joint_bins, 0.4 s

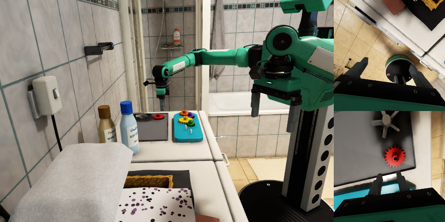R joints 83 67 -88 95 -93 86 -121, 581 -450 80, 0 1 -100, -51 -86 -1, 37. L joints 87 50 -63 97 -89 114 -133, 592 313 276, 0 0 -100, 0 -100 0, 110. Torso joints 600. Camera 1095 729 533, -39 -85 -35, -90 43 -4

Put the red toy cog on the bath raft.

123 128 128 110 127 123 112 85 128 128 128 128 128 128 128 255 128
